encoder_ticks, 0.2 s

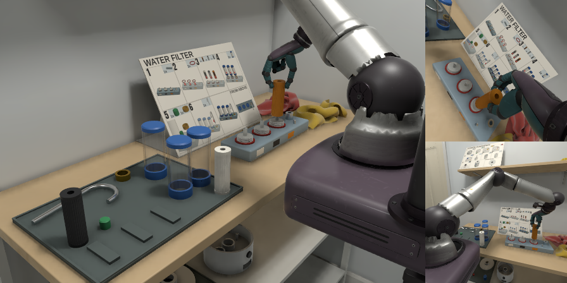R joints 23 57 -56 75 -97 -85 66, 483 -378 177, 0 0 -100, 90 44 0, 30, tips 15 23 124, 24 67 125, 6 68 125, -10 42 56, -22 42 51. Torso joints 755. Base. Camera -124 648 484, 60 -70 -39, -76 -65 0
2310,2701,1416,2906,941,1084,2793,30,15,23,124,24,67,125,6,68,125,-10,42,56,-22,42,51,755,0,0,2048

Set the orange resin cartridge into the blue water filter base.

2312,2718,1426,2913,953,1098,2776,15,17,42,119,23,57,123,6,59,122,-10,42,56,-21,42,51,755,0,0,2048
